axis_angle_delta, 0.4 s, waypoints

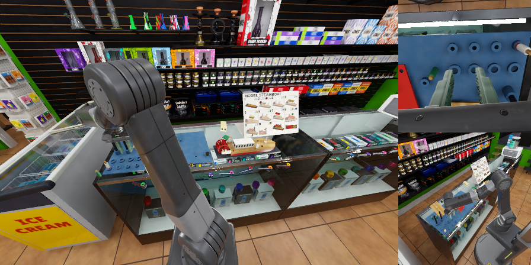R 375 402 121, 0 0 -100, -27 96 -1, 30. Head 4 36. Camera -82 8 579, 81 6 -59, 7 -100 0

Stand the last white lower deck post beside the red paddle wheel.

position: -3.8 10.8 -1.2; rotation: 0.21 0.11 -0.97 2.5
head: 0.1 0.0
